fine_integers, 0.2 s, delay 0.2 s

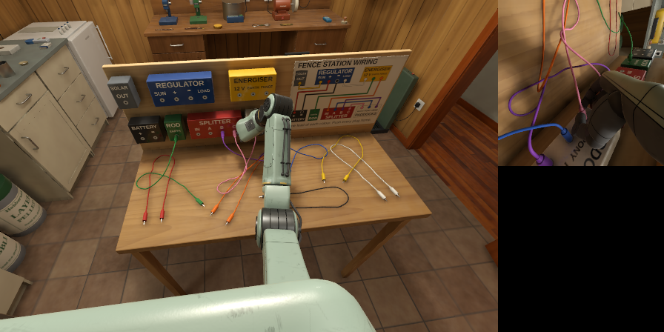R 146 768 102, 28 69 -67, -92 0 -39, 0, tips 23 42 127, 25 67 130, 8 54 76, -13 52 68. Base. Head 83 48. Camera 39 77 682, 8 66 -74, 99 -12 0
14585,76824,10247,-17724,14990,3303,0,2311,4178,12750,2521,6720,12969,824,5437,7611,-1332,5210,6770,0,0,0,14517,8385

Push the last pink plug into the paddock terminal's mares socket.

14572,77753,10412,-17693,14967,3322,0,2460,5593,12127,2765,5391,12230,825,5447,7614,-1331,5219,6773,-3,0,7,14513,8385
